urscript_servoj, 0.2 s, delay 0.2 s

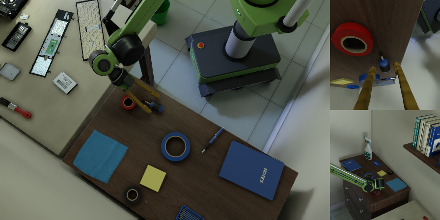R joints -24 47 126 42 107 71, 675 461 888, -54 47 -70, -66 -75 -1, 54. Torso joints 180. Camera 673 764 1826, -5 -27 -96, -98 22 -2
servoj([-0.4186, 0.8150, 2.1975, 0.7380, 1.8615, 1.2421])
rq_move(112)
set_torso([0.180])

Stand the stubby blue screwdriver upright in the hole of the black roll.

servoj([-0.4293, 0.8269, 2.2279, 0.7366, 1.8515, 1.2502])
